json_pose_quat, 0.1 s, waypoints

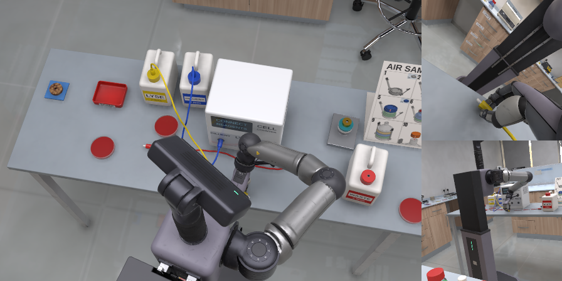R 318 -16 880, 3 -5 -100, -100 6 -3, 10, tips 14 29 104, 17 52 106, 3 51 105, -10 45 102. Base. Camera -214 -244 2538, 36 22 -91, 41 -91 -6
{"arm": {"position": [0.318, -0.016, 0.880], "rotation": [0.007, 0.686, -0.727, 0.031], "gripper": 0.010, "thumb": [0.014, 0.029, 0.104], "index": [0.017, 0.052, 0.106], "middle": [0.003, 0.051, 0.105], "ring": [-0.010, 0.045, 0.102]}, "base": [0.000, 0.000, 0.000]}

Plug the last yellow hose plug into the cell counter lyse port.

{"arm": {"position": [0.325, -0.010, 0.908], "rotation": [-0.076, 0.730, -0.679, 0.007], "gripper": 0.000, "thumb": [0.014, 0.046, 0.097], "index": [0.017, 0.040, 0.101], "middle": [0.004, 0.045, 0.103], "ring": [-0.011, 0.043, 0.101]}, "base": [0.000, -0.001, -0.001]}
